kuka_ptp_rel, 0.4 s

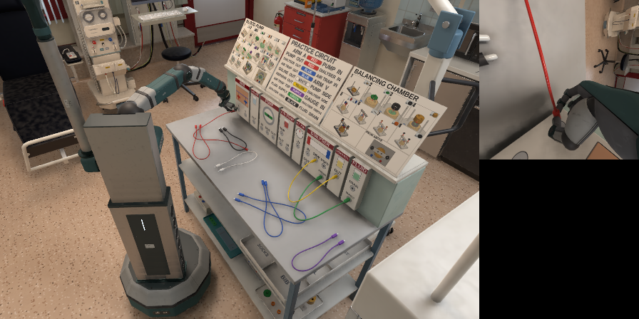R joints 36 73 56 19 -91, 640 -468 915, -1 -74 -67, 72 46 -52, 2, tips 17 33 107, 22 55 109, 7 45 63. Torso joints 772. Base. Camera -1135 -427 1978, 77 -3 -64, -4 -100 0

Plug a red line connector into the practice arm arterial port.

PTP_REL {A1 0.09, A2 -1.69, A3 4.71, A4 -7.03, A5 3.44}
GRIP(0.0)
